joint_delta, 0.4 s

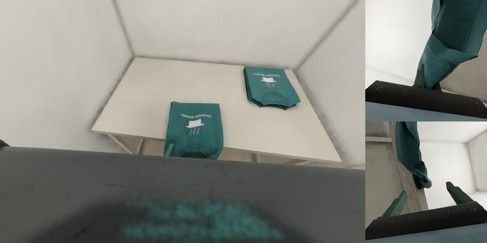R joints 1 24 -50 74 -147 -80 -124, 259 -157 760, 84 26 47, -49 1 87, 98. L joints 43 29 -104 90 -93 -85 30, 353 73 803, 90 -31 29, 30 -1 -95, 9. Torso joints 468. Base. Camera 142 5 1372, 53 4 -85, 7 -100 0

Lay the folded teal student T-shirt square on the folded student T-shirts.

R520507486514518514483505 L500500500500500500500495 B500500500
